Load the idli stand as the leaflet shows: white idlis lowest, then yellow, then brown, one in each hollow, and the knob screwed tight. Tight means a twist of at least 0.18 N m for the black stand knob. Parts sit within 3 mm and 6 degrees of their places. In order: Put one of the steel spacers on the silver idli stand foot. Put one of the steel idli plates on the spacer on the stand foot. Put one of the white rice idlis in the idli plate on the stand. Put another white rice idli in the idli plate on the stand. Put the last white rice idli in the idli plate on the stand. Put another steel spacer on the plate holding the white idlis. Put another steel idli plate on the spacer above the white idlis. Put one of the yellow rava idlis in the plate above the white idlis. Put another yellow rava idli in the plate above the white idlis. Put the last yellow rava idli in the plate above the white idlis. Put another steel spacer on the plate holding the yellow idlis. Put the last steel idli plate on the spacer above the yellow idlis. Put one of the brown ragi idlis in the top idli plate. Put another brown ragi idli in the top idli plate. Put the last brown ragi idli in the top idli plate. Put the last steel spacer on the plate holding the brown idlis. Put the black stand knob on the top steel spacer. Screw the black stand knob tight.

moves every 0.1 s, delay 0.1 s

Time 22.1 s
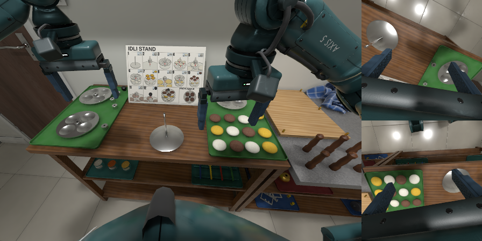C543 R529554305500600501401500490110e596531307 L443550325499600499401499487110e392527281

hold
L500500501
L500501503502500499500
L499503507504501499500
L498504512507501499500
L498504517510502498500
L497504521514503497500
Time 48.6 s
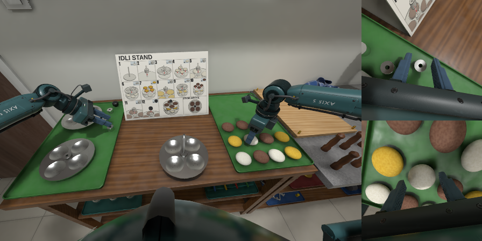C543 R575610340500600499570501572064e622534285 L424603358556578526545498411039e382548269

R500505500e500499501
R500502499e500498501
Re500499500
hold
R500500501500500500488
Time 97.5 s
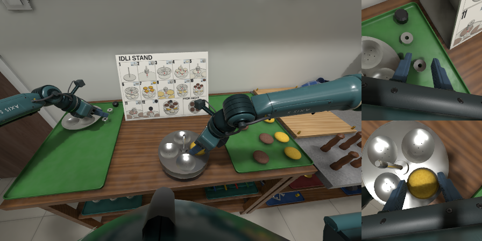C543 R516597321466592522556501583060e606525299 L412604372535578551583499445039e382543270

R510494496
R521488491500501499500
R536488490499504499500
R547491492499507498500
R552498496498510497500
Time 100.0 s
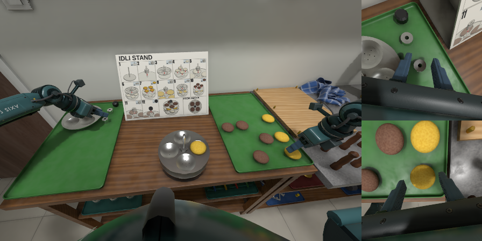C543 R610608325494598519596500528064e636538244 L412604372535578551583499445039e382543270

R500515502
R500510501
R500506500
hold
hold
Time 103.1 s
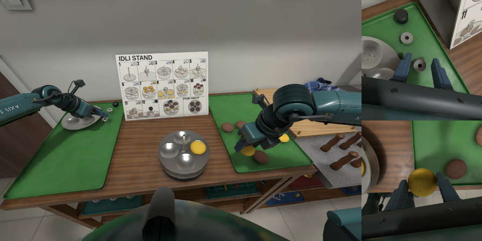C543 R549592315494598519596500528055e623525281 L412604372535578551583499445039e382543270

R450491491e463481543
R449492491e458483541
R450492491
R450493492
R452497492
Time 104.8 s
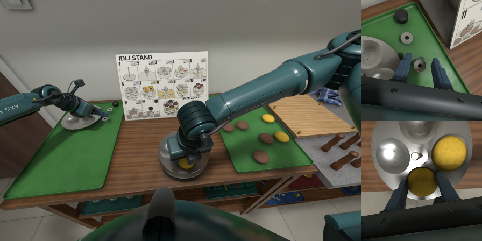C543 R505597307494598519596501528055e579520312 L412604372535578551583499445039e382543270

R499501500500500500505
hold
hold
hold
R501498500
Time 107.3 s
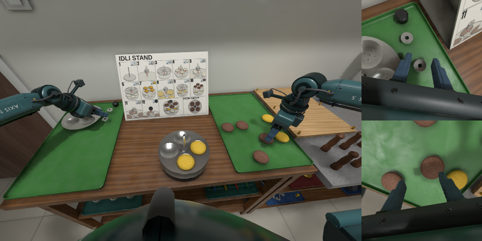C543 R592601337497600501566501576064e629530272 L412604372535578551583499445039e382543270

R539506515499492498500
R527504512499494498500
R514502506
hold
R500500500501500500500
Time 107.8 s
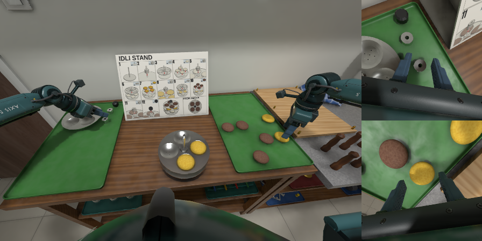C543 R610604344500600499556501583064e628531274 L412604372535578551583499445039e382543270

hold
hold
R500508500
R500516500
R500519500
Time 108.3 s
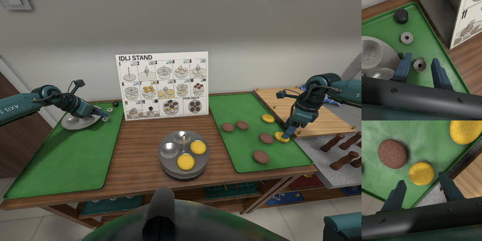C543 R610607344500600499556500583064e628532274 L412604372535578551583499445039e382543270

R499516500
R499511500
R500505500
R500502500
hold
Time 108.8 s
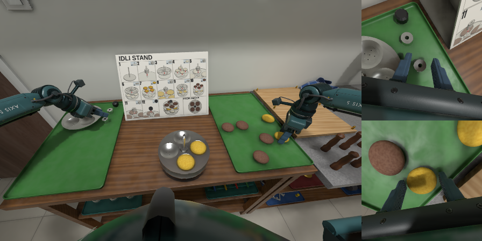C543 R610613344500600499556500583064e627533276 L412604372535578551583499445039e382543270

R500500500
R500500500500500500489
hold
hold
hold
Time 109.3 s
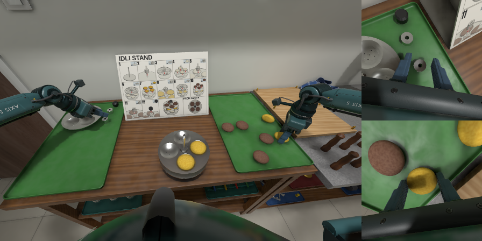C543 R610613344500600499556500583055e627533276 L412604372535578551583499445039e382543270

R500499500
R500494500
R500487500
R499478500
R499474500e501491497
R500483500
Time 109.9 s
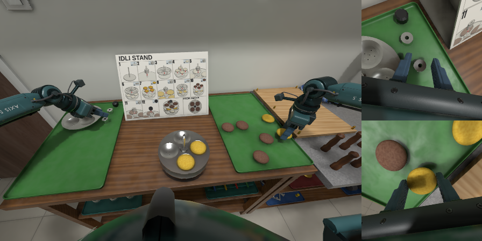C543 R610606344500600500556500583055e628532274 L412604372535578551583499445039e382543270

hold
R500500500
hold
R498499500
R488496498
R476492495
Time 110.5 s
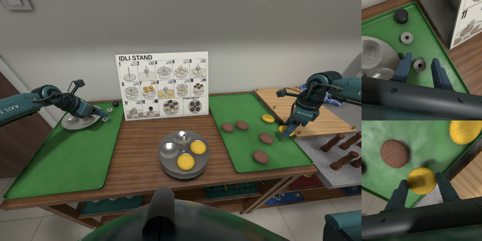C543 R609603344500600499556500583055e628530274 L412604372535578551583499445039e382543270

R464487492
R457485491
R453484490
R452484489
R452485489e490489515
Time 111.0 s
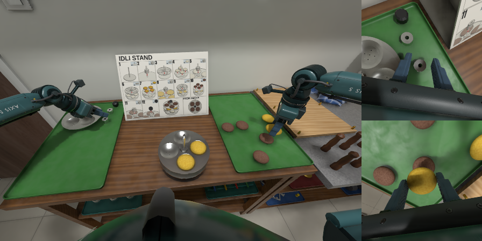C543 R587595339501600500556500583055e626528277 L412604372535578551583499445039e382543270

R451486489
R451485489
R452484488
R452483488
R451484488e476484523
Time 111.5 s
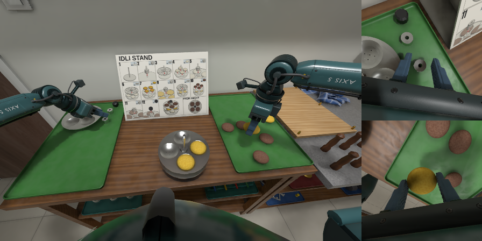C543 R560587332501600500556500583055e617522288 L412604372535578551583499445039e382543270

R450485489
R450486489
R450485488
R451484488
R451483489e462483519
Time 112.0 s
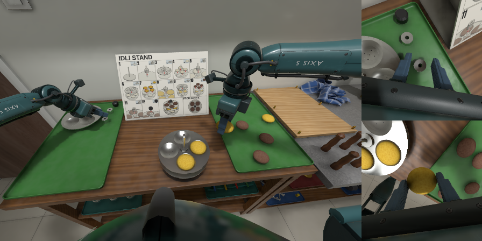C543 R533578326501600499556500583055e600513301 L412604372535578551583499445039e382543270

R450483489
R450483489
R451486489
R451494489
R454506489
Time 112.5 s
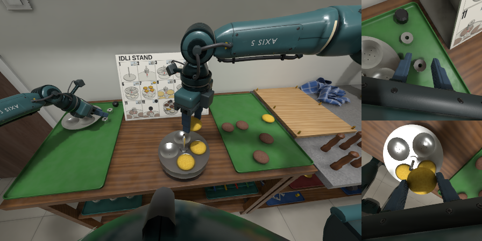C543 R505570319501600499556500583055e576506309 L412604372535578551583499445039e382543270

R466526492e466507509
R479542496e477516509
R491548499e487520508
R498546501e493522507
R500535501e497518505
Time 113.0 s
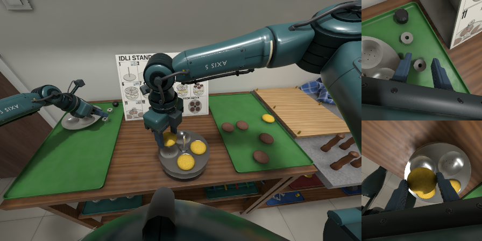C543 R491588316501600499556500583055e564515313 L412604372535578551583499445039e382543270

R501524501
R501512501
hold
R500500500
hold
hold
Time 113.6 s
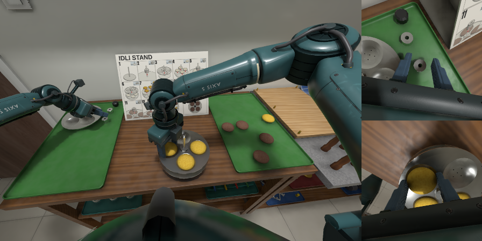C543 R492597317500600499556500583055e563518314 L412603372535578551583499445039e382543270

R500501500
R501502500
hold
R500501500500500500505
hold
hold
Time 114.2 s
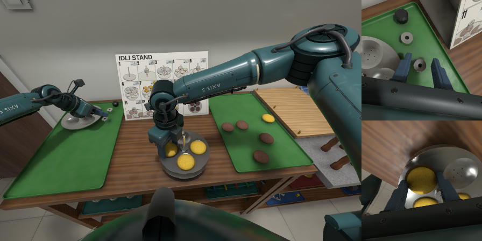C543 R492598316500600499556500583059e563518314 L412603372535578551583499445039e382543270

hold
R500497500
R500486500
R500473500
R501459499
R504451500
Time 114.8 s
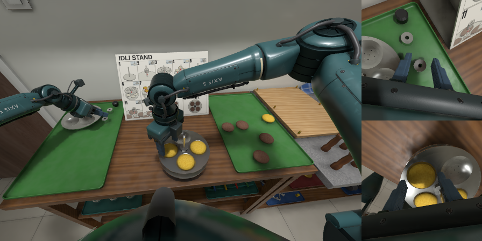C543 R492592317500600499556500583060e564515314 L412604372535578551583499445039e382543270

R513452506
R524460513500499501500
R535481519501498502500
R542500522501498502504e540504491
R546510523501498501500e541509490
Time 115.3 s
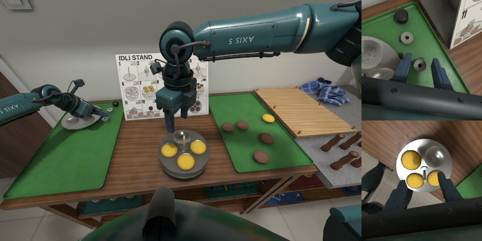C543 R504570323498600501554501584060e582508308 L412603372535578551583499445039e382543270

R547513523501498502500e540513488
R547516522501498502500e539515486
R547516522501498501500e536515485
R548515523501498501500e533515484
R548515524502498502500e530515483
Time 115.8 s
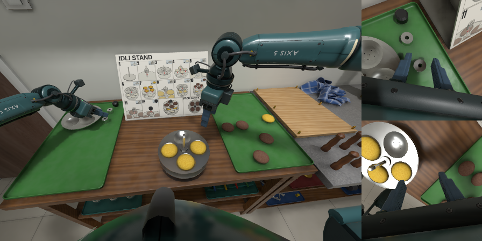C543 R528577334495600502551501586064e599515302 L412604372535578551583499445039e382543270

R547516524502498502500e526514483
R546516523501498502500
R546515522501498502500
R546514522502498502500
R546515522
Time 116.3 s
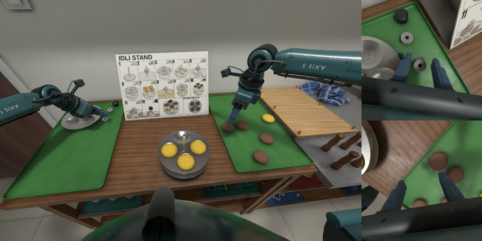C543 R556587349490599504547501588064e615524292 L412604372535578551583499445039e382543270

R547516523501498501500
R548516524501498502500
R547515524502498502500e503508498
R546514523502498502500e500506501
R547514523501498502500
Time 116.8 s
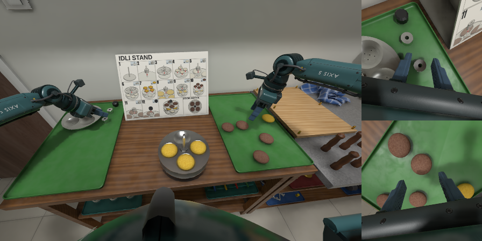C543 R580595361486599506544501590064e617529290 L412604372535578551583499445039e382543270

R547515522501498502500
R545514521502498502500
R537511518
R526509513501499500500
R513505507501499500500
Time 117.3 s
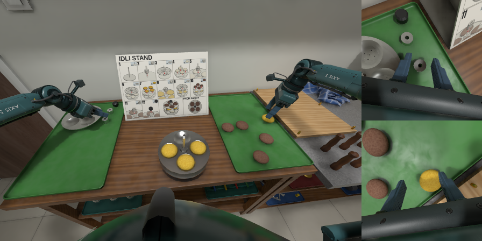C543 R604602372482598507542501591064e613535295 L412604372535578551583499445039e382543270

hold
R500499501
R500499501500500500500
hold
hold
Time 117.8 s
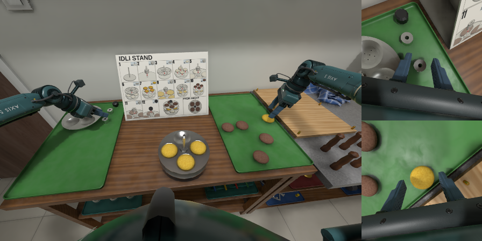C543 R608604374482598508541501591064e611537297 L412604372535578551583499445039e382543270

R500508499
R501517499
R501520499
R500517499
R499511500
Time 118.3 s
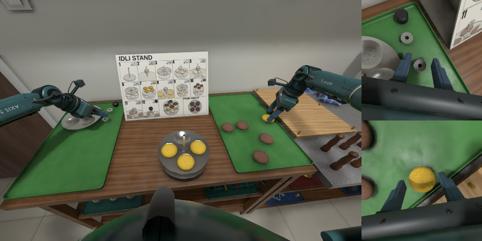C543 R608609374481598507541501591064e610539297 L412604372535578551583499445039e382543270

R499506501
hold
hold
R500500500500500500489
hold
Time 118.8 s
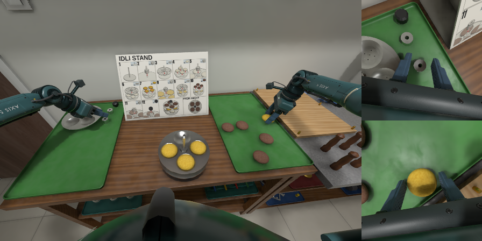C543 R608613374481598507541501591064e609541298 L412604372535578551583499445039e382543270

hold
hold
R500499500
R500494499
R500488499
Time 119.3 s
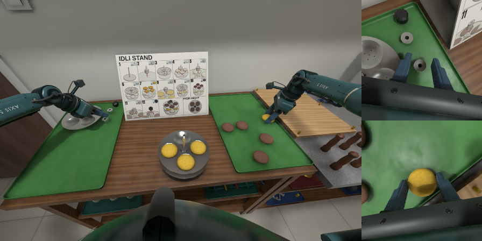C543 R608612374481598507541501591055e610540297 L412604372535578551583499445039e382543270

R500479499
R501473500
R501481500
hold
R500500500
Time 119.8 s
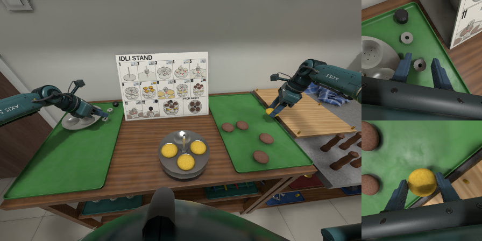C543 R608603374482598507541501591055e611536296 L412604372535578551583499445039e382543270

hold
R498500499 L500501500
R488499495500503500500 L500508500
R475497491500506500500 L500516499
R463495485500509500500e513487485 L501518499
R454493481500511500500e513487485 L502515500
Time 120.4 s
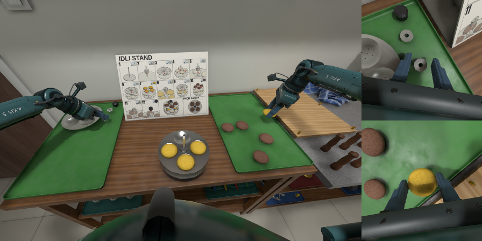C543 R600602371482598509546501589055e616533291 L412609372535578551583499445039e383545271

R451493479500511500500e509492490 L501510500
R451494479500511500500e505494494 L500505500500500500479
R450494481500512501500e500491499
R450495481499512501500e496493504
R450494481499512500500e494494506
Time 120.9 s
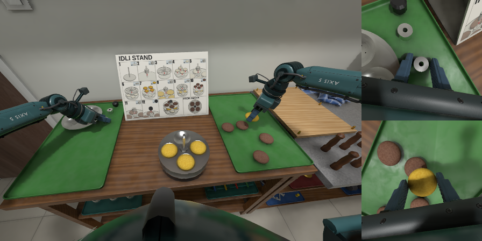C543 R573598360485598513565500576055e618528289 L412612372535578551583498445027e383546271

R450494481499512500500e490492510
R450493482500512501500
R450493482500512501500
R450493482500512500500
R450494482500512500500
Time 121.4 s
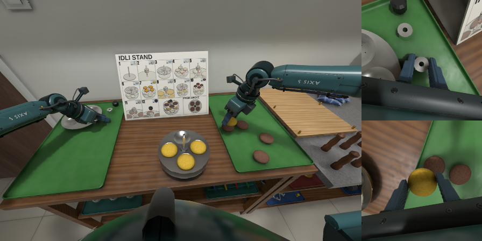C543 R545594349488598516580500560055e609524297 L412612372535578551583498445026e383546271

R450495482499512501500
R450495481499512501500e467489521 L500499500
R451495481500511500500e462488521 L499493500
R451495481500511500500e460490519 L499484500
R453500482500511500500 L499473499
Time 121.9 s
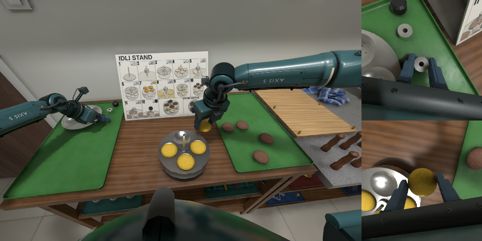C543 R518592339492598518591500541055e590519308 L412610372535578551583498445026e383545271

R458506484500511500500 L499467499
R472512489500507501500 L499477499
R486514495500503501500
R495510499
hold
